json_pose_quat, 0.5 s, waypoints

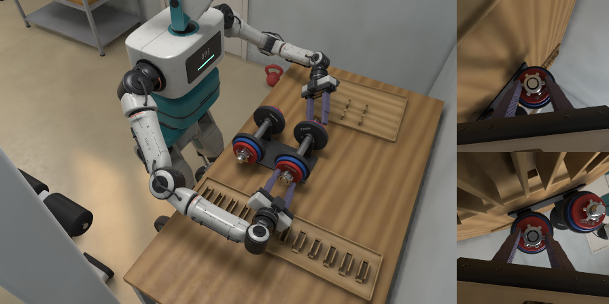R 538 -167 86, -13 97 -22, -87 0 50, 55. L 533 123 87, 37 -85 -38, 71 -1 71, 55. Base. Camera 737 -811 988, -35 55 -76, 86 52 -1
{"right": {"position": [0.538, -0.167, 0.086], "rotation": [0.271, -0.433, 0.652, 0.560], "gripper": 0.055}, "left": {"position": [0.533, 0.123, 0.087], "rotation": [0.552, 0.705, 0.438, -0.080], "gripper": 0.055}, "base": [0.000, 0.000, 0.000]}

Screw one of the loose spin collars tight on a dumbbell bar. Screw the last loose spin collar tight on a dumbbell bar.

{"right": {"position": [0.538, -0.168, 0.086], "rotation": [0.272, -0.434, 0.652, 0.559], "gripper": 0.073}, "left": {"position": [0.535, 0.122, 0.087], "rotation": [0.552, 0.705, 0.439, -0.080], "gripper": 0.070}}
